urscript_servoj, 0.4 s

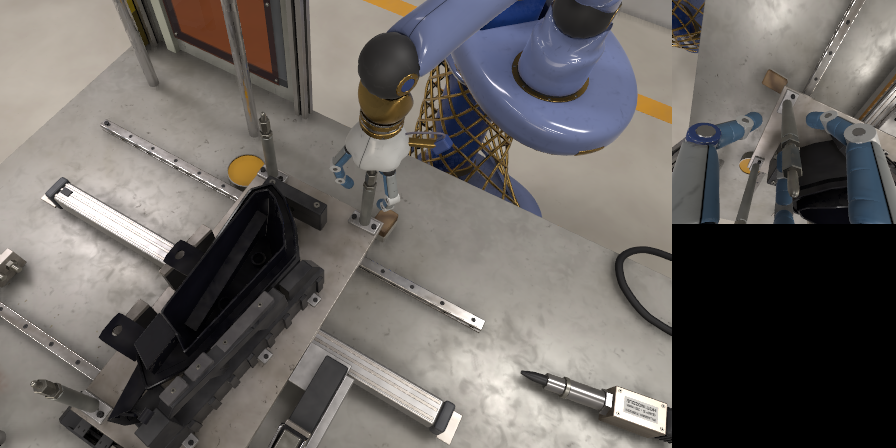R joints 51 33 -19 80 11 69 -21, 290 -470 992, 0 0 -100, 64 -77 0, 57, tips 0 -36 147, 32 19 147, -32 18 147. Torso joints 505. Camera 696 -648 1669, -45 14 -88, 25 97 2
servoj([0.8925, 0.5784, -0.3366, 1.3963, 0.1944, 1.1991, -0.3734])
rq_move(153)
set_thumb([0.000, -0.036, 0.147])
set_index([0.032, 0.019, 0.147])
set_middle([-0.032, 0.018, 0.147])
set_torso([0.505])

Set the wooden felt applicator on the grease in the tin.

servoj([0.8894, 0.5587, -0.3388, 1.4311, 0.1908, 1.1851, -0.3773])
rq_move(152)
set_thumb([0.000, -0.036, 0.146])
set_index([0.032, 0.019, 0.146])
set_middle([-0.032, 0.018, 0.146])
